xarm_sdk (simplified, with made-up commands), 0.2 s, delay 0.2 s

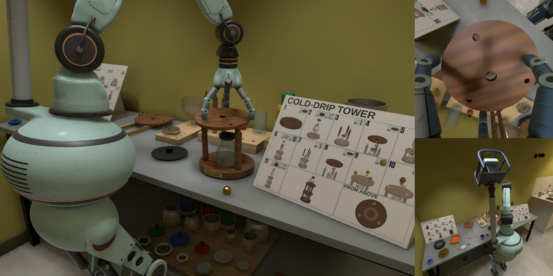R 306 -262 196, 0 0 -100, -2 100 0, 142, tips 0 -88 141, 74 39 143, -76 42 141. Base. Camera -582 -761 473, 79 51 -34, 54 -84 0
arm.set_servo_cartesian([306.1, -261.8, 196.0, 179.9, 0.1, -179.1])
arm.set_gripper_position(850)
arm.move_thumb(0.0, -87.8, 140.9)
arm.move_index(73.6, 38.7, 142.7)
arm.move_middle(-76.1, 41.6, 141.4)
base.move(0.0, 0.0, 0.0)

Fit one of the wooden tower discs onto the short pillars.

arm.set_servo_cartesian([305.8, -263.6, 194.3, 179.9, -0.1, -179.1])
arm.move_thumb(0.0, -92.7, 140.7)
arm.move_index(81.8, 48.1, 139.9)
arm.move_middle(-80.5, 47.4, 140.1)
